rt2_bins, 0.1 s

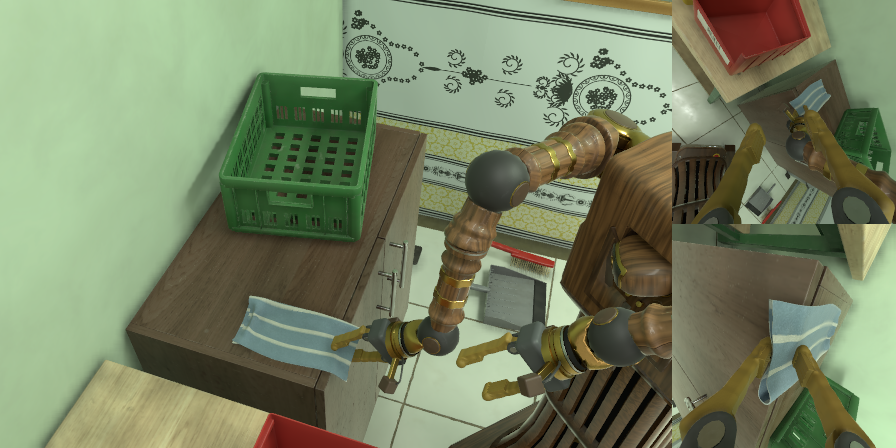R 566 -238 1, 59 -56 -59, 43 -41 81, 24. L 472 19 230, 54 -45 -70, 35 -64 68, 50. Camera 860 368 1048, -29 -63 -72, -90 43 -1

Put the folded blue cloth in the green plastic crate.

0 127 129 129 128 128 128 205 128 128 128 128 128 128 127
